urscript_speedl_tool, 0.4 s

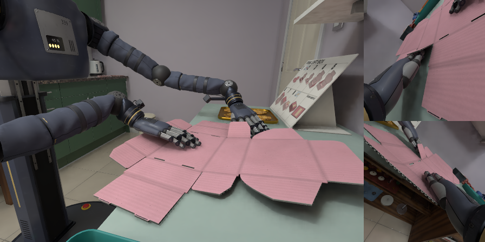R -40 254 518, 30 95 -8, 92 -31 -25, 30, tips 55 104 74, 26 143 96, 1 154 100, -20 144 97, -40 122 85. L 226 241 619, 18 96 -20, -10 22 97, 28, tips 56 -104 74, 28 -143 98, 3 -152 104, -17 -145 98, -40 -121 88. Base. Camera 1011, 0 27 96, 100 -1 0

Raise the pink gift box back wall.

speedl(in_tool([0.000, 0.000, 0.000, 0.00, 0.00, 0.00]), a=5) # right
rq_move(215) # right
set_thumb([0.000, 0.000, 0.000]) # right
set_index([0.000, 0.000, 0.000]) # right
set_middle([0.007, -0.003, 0.002]) # right
set_ring([0.003, 0.002, 0.000]) # right
set_little([0.000, 0.000, 0.000]) # right
speedl(in_tool([0.009, -0.048, -0.001, 0.00, 0.05, 0.01]), a=5) # left
rq_move(172) # left
set_thumb([0.000, 0.000, 0.000]) # left
set_index([-0.002, 0.001, 0.001]) # left
set_middle([0.004, -0.004, -0.004]) # left
set_ring([0.000, 0.000, 0.000]) # left
set_little([0.000, 0.000, 0.000]) # left
set_base([0.000, 0.000, 0.000])
